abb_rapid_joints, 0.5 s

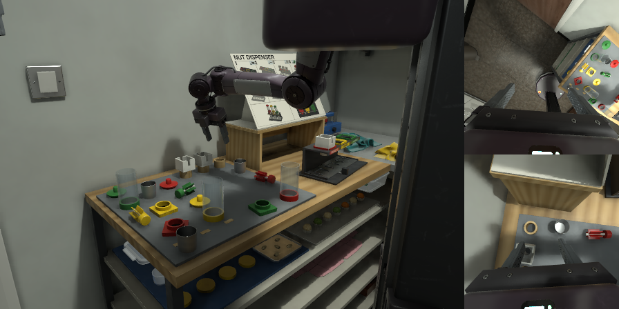R joints 9 24 17 78 -40 -94 124, 450 -513 136, -11 -37 -92, -96 27 1, 68. L joints 127 34 -119 91 -84 30 141, 519 202 458, 0 0 -100, 0 -100 0, 110. Torso joints 941. Base. Camera 27 487 411, 33 -90 -30, -94 -34 -1
T_ROB_R: MoveAbsJ [9.2,24.4,16.5,78.5,-40.2,-94.1,124.4], vmax, fine, tool0;
T_ROB_R: g_MoveTo 68.1;
T_ROB_L: MoveAbsJ [127.4,34.2,-118.7,91.3,-83.6,29.9,141.1], vmax, fine, tool0;
T_ROB_L: g_MoveTo 110.0;
Set_torso [940.6];
Set_base [0.0,0.0,0.0];

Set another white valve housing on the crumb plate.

T_ROB_R: MoveAbsJ [23.8,25.6,3.7,58.8,-27.7,-91.5,130.7], vmax, fine, tool0;
T_ROB_L: MoveAbsJ [127.5,34.4,-118.6,91.7,-83.6,29.8,141.3], vmax, fine, tool0;
Set_base [0.1,0.0,0.0];
